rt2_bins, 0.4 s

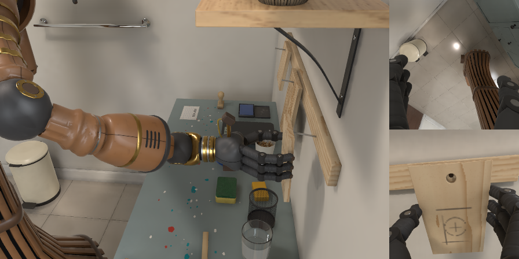R 472 -755 344, 71 -71 5, -71 -71 0, 94, tips 0 -57 146, 23 55 146, 0 55 147, -23 55 147. L 435 370 518, 0 0 -100, 0 -100 0, 126, tips 0 76 145, 23 -74 147, 0 -74 147, -23 -74 147. Camera -31 -1119 777, 50 68 -53, 79 -61 -3

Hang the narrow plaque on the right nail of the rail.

0 136 121 128 128 128 128 94 128 128 128 128 128 128 128 128 128 128 128 128 128 128 128 128 128 128 0 128 128 128 128 128 128 128 128 128 128 128 128
